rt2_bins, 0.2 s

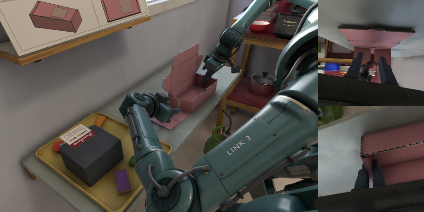R 451 -114 37, 37 2 -93, -4 100 0, 9. L 436 138 41, 3 -86 -51, 99 -6 15, 34. Base. Camera 68 621 475, 54 -61 -58, -76 -65 -2

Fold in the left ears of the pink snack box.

0 128 128 128 128 128 128 245 125 138 134 139 109 115 187 128 128 128
